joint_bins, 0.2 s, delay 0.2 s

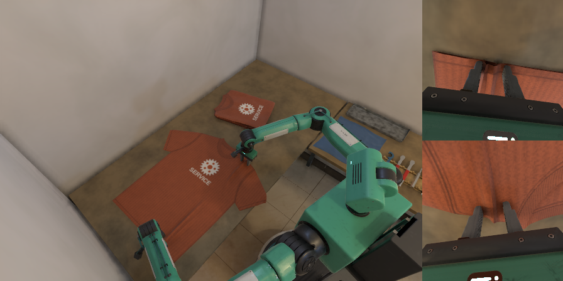R joints 88 13 -96 85 -92 83 -31, 602 20 15, 0 0 -100, 98 22 0, 35. L joints -26 93 14 94 92 -78 -72, 463 638 15, 0 0 -100, 98 21 0, 35. Torso joints 530. Base. Camera 10 610 1242, 53 -33 -78, -56 -83 -3

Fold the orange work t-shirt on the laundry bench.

128 128 128 128 128 128 128 68 128 128 128 128 128 128 128 68 128 128 128 128
